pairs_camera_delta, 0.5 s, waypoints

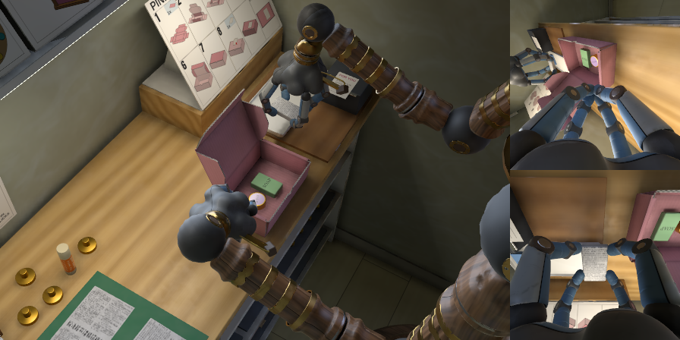R 89 -155 1535, -15 58 80, -96 12 -26, 69, tips 0 -45 177, 41 1 177, 1 43 177, -41 -1 177. L -42 83 1298, 17 -11 98, 30 95 6, 0, tips 0 7 179, 9 -2 180, 0 -11 179, -10 -2 180. Base. Camera 1983, 4 -64 -77

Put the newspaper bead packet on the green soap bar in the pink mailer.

R: position x=+32 y=+53 z=-46 rotation rx=+1.0 ry=-1.5 rz=+1.3 grip=-15 thumb thumb_x=+0 thumb_y=+6 thumb_z=-2 index index_x=-5 index_y=-9 index_z=-2 middle middle_x=-9 middle_y=-9 middle_z=-3 ring ring_x=+6 ring_y=+8 ring_z=-2 | L: position x=+0 y=+0 z=+0 rotation rx=+0.0 ry=-0.1 rz=+0.0 thumb thumb_x=+0 thumb_y=-25 thumb_z=-17 index index_x=-37 index_y=+2 index_z=-28 middle middle_x=+0 middle_y=+34 middle_z=-26 ring ring_x=+37 ring_y=+2 ring_z=-27 | base forward=+0 left=+0 turn_left=+0.0
